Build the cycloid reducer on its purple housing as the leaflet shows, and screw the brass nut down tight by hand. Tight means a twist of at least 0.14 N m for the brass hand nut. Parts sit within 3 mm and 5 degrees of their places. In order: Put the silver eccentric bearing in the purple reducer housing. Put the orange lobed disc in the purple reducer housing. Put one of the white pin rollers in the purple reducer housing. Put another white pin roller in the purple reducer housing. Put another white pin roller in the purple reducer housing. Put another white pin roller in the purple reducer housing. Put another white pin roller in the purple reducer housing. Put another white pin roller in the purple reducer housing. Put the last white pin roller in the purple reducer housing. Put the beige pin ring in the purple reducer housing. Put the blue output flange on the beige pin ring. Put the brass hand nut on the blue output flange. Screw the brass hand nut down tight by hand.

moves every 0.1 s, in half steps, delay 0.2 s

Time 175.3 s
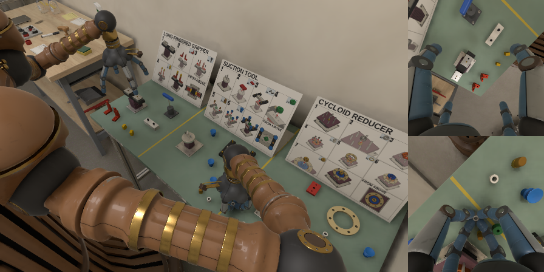C547 R516719365500600501562500579020t500479678i521500677m500519677r482500677e528598274 L396671504500600500559500419196t500610679i610500679m500390679r390500679e301642494

Rt500509496i488500494m500488494r512500494
Rt500500502i505500503m500502503r495500503
Rt500498501i503500502m500504502r497500502
Rt500503498i496500498m500498498r504500498
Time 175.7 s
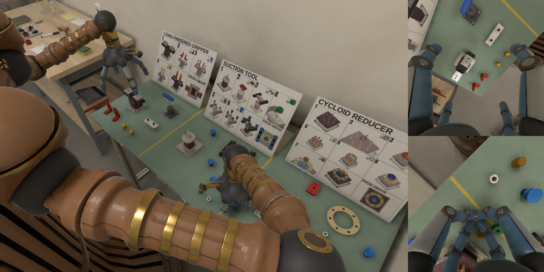C547 R516719365500600501562500579013t500483677i517500676m500515676r485500676e528598274 L396671504500600500559500419196t500610679i610500679m500390679r390500679e301642494

Rt500508495i488500494m500489494r512500494
hold
Rm500491496
hold
